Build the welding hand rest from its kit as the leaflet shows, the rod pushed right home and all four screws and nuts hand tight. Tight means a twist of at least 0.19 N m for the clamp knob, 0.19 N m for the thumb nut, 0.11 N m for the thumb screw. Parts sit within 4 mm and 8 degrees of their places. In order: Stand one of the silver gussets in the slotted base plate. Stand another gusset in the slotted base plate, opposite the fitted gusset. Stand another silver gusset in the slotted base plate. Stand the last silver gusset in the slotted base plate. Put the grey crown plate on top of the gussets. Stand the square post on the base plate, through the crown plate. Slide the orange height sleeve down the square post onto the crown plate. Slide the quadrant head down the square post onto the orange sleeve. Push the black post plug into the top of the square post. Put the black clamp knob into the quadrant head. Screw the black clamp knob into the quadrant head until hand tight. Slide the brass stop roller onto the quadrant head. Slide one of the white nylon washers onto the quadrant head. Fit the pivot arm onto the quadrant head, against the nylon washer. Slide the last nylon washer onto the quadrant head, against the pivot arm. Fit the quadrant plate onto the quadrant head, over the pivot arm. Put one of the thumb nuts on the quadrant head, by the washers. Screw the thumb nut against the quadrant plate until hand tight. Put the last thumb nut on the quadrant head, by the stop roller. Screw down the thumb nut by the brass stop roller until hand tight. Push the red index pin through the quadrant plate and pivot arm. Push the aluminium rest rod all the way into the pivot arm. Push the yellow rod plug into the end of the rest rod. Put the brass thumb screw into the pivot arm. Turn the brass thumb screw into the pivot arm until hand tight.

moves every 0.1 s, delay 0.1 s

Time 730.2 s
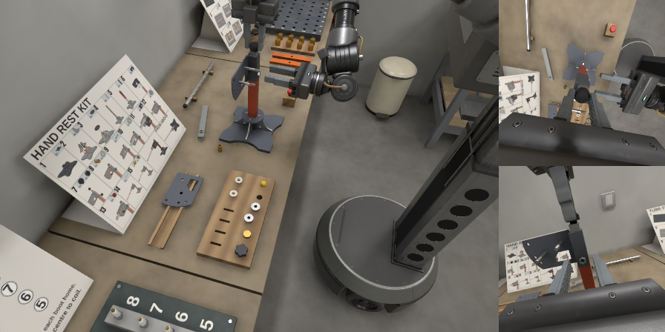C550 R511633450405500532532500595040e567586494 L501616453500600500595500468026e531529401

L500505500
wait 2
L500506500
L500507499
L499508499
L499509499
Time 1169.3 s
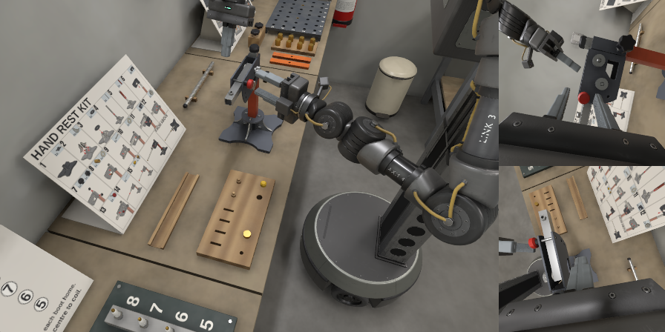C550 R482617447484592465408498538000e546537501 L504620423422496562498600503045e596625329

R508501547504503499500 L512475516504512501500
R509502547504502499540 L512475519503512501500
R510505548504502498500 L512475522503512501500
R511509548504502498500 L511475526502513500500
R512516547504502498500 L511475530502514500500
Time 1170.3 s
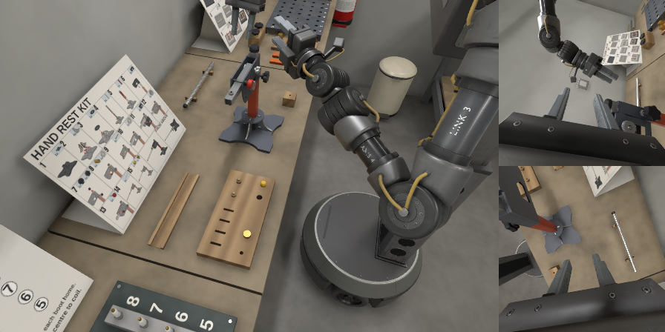C550 R492628491486597479410497544040e553538533 L515597446454490588500599511045e572621329

R516530541504501498500 L510487532496513501500
R516531541504502498500 L509489531495513501500
R515532538504502497500 L510491531494513501500
R514531537505502497500 L509493529493511501500
R514532535505501497500 L506496519495507501500
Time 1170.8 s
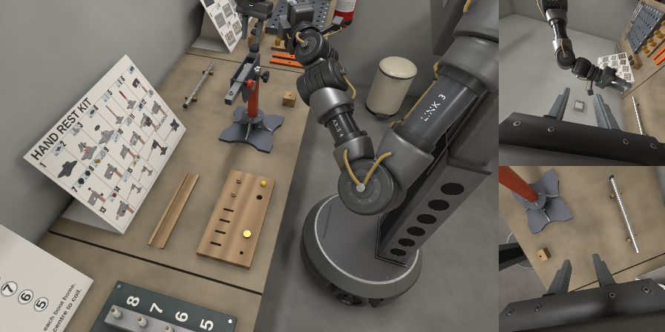C550 R499643511490598486411497546040e557545542 L520590462475496597500600504045e554617338

R514531533505501497500 L503498508
R513532531504501497500
R512532531504501497500
R510532529504501497500
R509531528505501497500
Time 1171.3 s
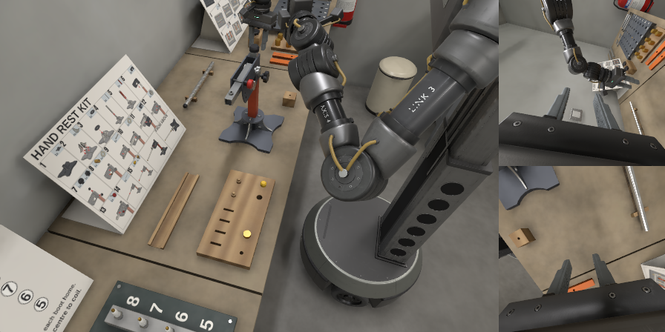C550 R506658528495600493412499548040e559554545 L522589467481500598499600500045e548615342

R510531527505501497500
R510528523504501497500e503526494
R508518514
R504507505501500499500
hold
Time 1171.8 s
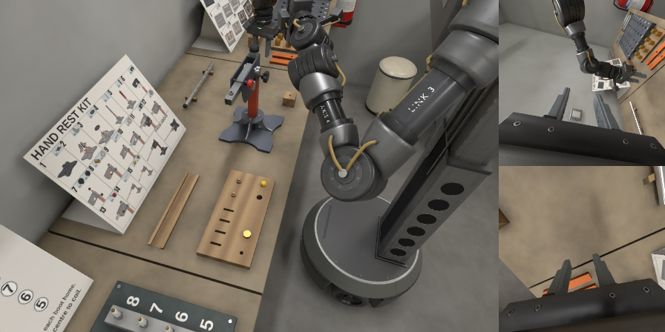C550 R510672539500600499413500549040e560565542 L521589467481500598500600500045e548615342

R500500500
hold
hold
B504500503
B515500512
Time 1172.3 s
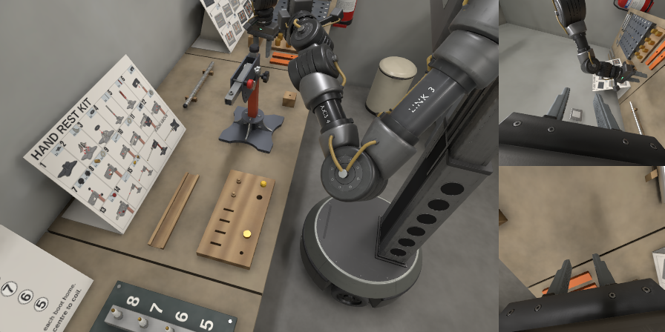C550 R510672540500600500413500549040e560566542 L522589467481500598499600500045e548615342

B529501525
R495502499 L494502499 B543501536
R493503498 B553502543
B557502547
B555502547
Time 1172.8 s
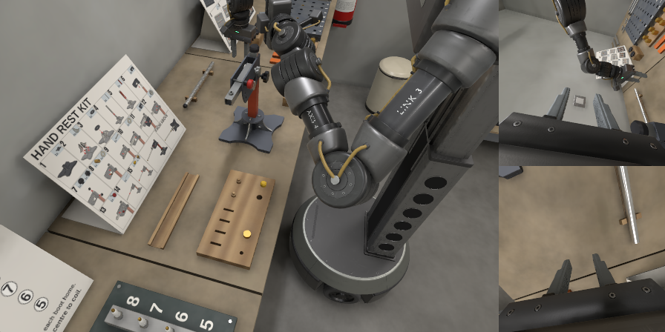C550 R484672531500600500408500540040e533566538 L502589460471500596499600500045e541615338

B549502542
B538501533
R504498500 B524501520
hold
R504498502 L504498503
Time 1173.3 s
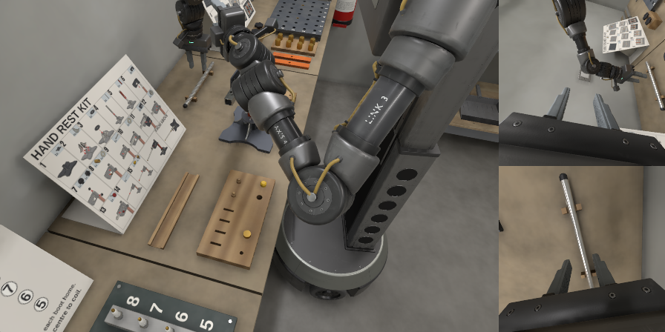C550 R448673514501600500404501527040e497566528 L476590447458500591500600500045e532615332

hold
L503499501
hold
hold
hold
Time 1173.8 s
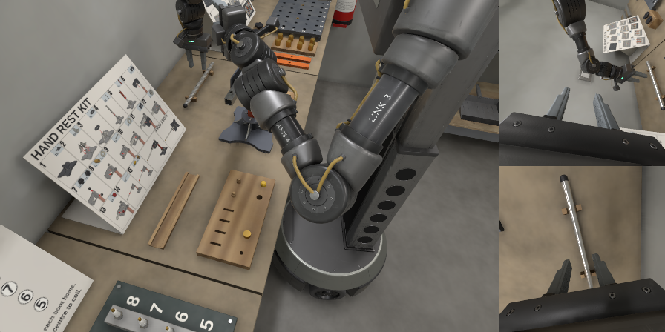C550 R449672515500600500404500527040e497566529 L477589447458500591499600500045e532615332

hold
hold
hold
hold
R500510499500500500496
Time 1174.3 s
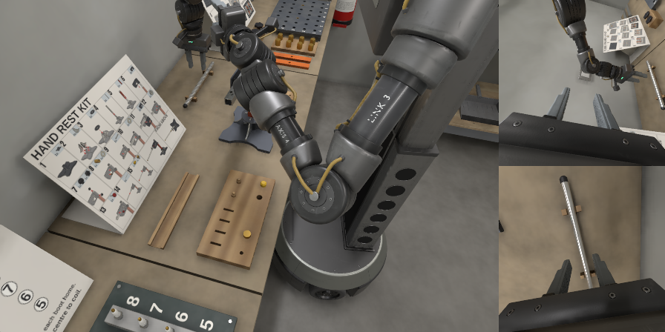C550 R449672515500600500404500527040e497566529 L477589447458500591499600500045e532615332

R501519498
R502526498
R501526498500500500507
R501526498
R501525498
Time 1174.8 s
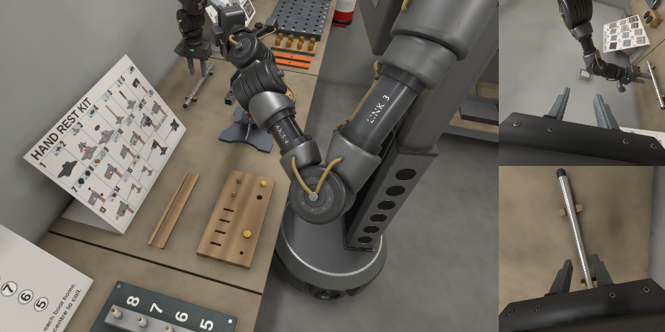C550 R449681514500600500404500527036e498573523 L477589447458500591500600500045e532615332

R501520500e507523483
R501514500
R500510500
R500509500
hold
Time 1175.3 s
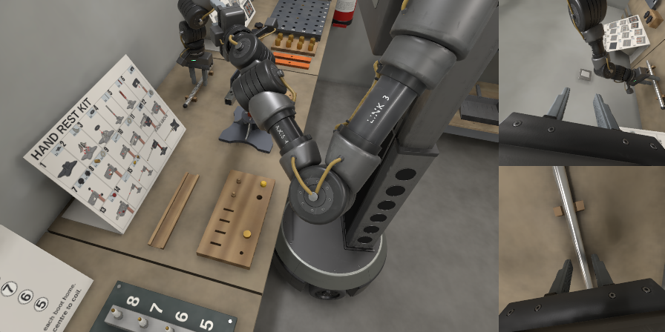C550 R450690514501600500404501527036e500583515 L477589447458500591500600500045e532615332

R500502500
hold
hold
hold
R500500500500500500464
R500500501
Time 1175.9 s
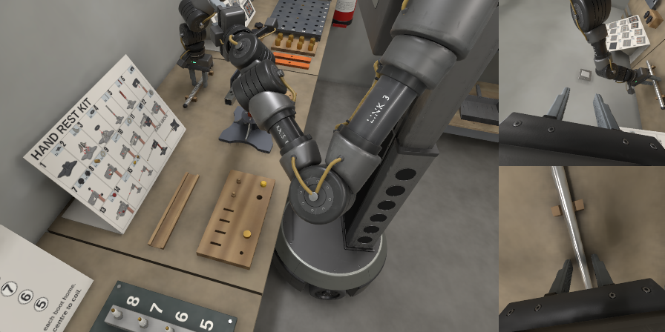C550 R449691514500600500404500527036e501585513 L477589447458500591500600500045e532615332

hold
hold
hold
hold
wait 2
R500497500
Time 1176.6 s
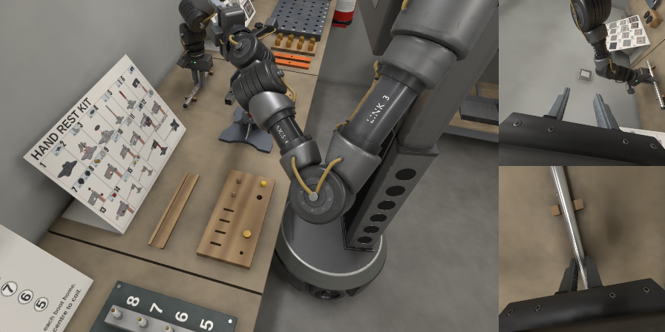C550 R449691514500600500404500527015e501585513 L477589447458500591500600500045e532615332

R501493500
R501490500
R501489499
R500489499
R500489499
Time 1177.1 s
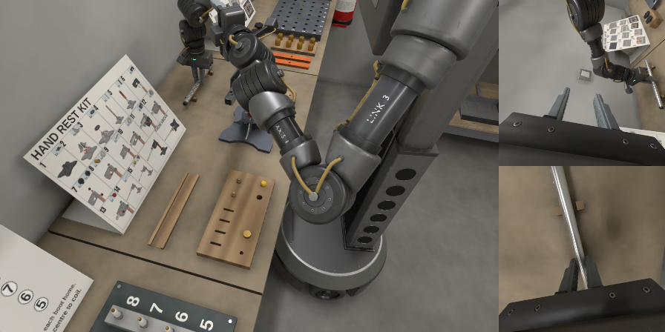C550 R449688514500600500404500527015e500581518 L477589447458500591500600500045e532615332

R501490500
R500490501
R500494500
R500497500
hold
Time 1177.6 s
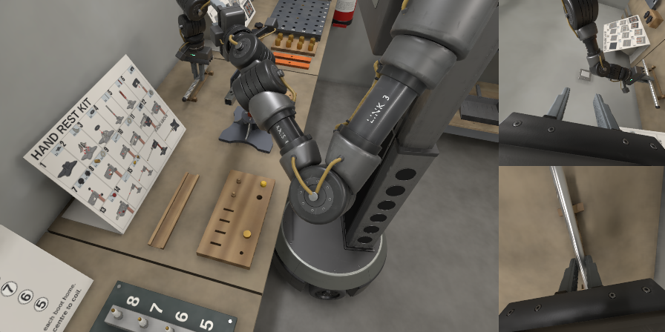C550 R450684514500600500404500527015e499576522 L477589447458500591500600500045e532615332

hold
hold
R503494497496505500500
R506488494492510500500
R508481492489513500500
R510479492488513499500
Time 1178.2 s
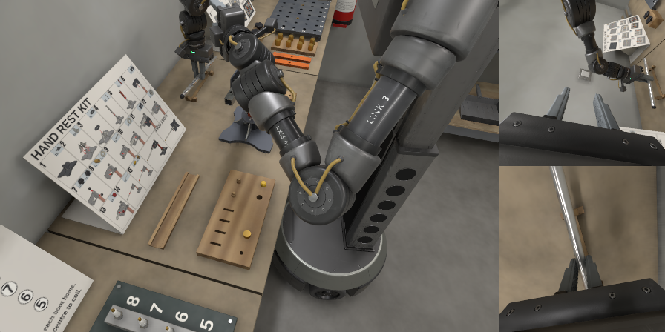C550 R451681512500600494406502535015e499574527 L477589447458500591500600500045e532615332

R510476491487513498500
R510475491487513498500
R510474490488512498500
R511473490488512498500
R513472490488512497500
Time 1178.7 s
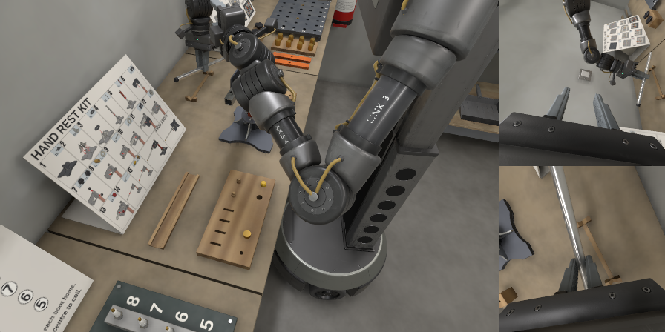C550 R455669508499597474416513552015e504569545 L477589447458500591500600500045e532615332

R514469490488512496500
R514467489488512496500
R514465489487512496500
R515462488487511496500
R515459487487511495500
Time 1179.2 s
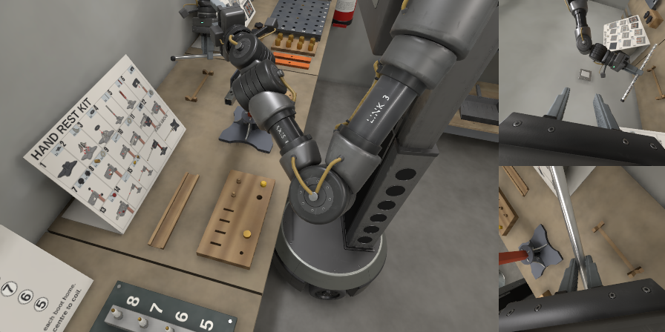C550 R462654503497590456429529564015e512565560 L477589447458500591500600500045e532615332

R516457487487511495500
R517456487487511495500
R518456487487510495500
R517456485487510494500
R517457484487509493500
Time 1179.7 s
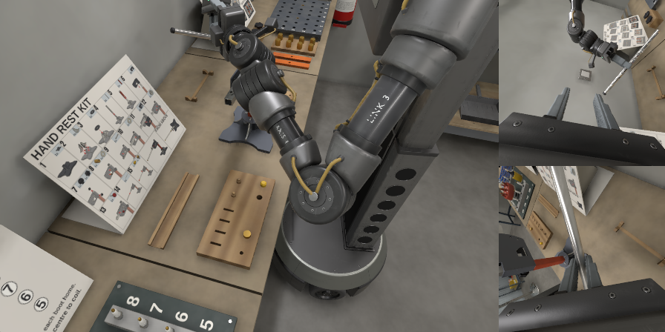C550 R470633497494579439445548568015e522562573 L477589447458500591500600500045e532615332

R517459483487509493500
R518460481487508494500
R518459480486508493500
R517459478486508493500
R516459477486508492500
